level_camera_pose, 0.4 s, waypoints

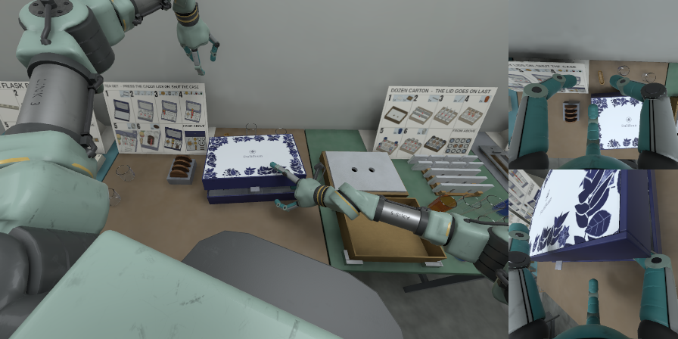R 101 595 372, -58 60 54, 44 80 -41, 117, tips 0 -99 138, 40 29 147, -44 26 147. L -176 321 706, 0 93 37, 86 -19 47, 57, tips 0 37 146, 32 -18 146, -32 -19 146. Base. Head 22 52. Camera 691, 0 80 61, 100 0 0
R525649343442560554544580459117t500500500i500500500m500500500 L456580426500593537586481547057t500500500i500500500m500500500 B500500500 E500500

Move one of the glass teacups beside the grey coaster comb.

R519648344439560551546580461117i506492498 L446580424499593537584481551057 B499499476 E501500
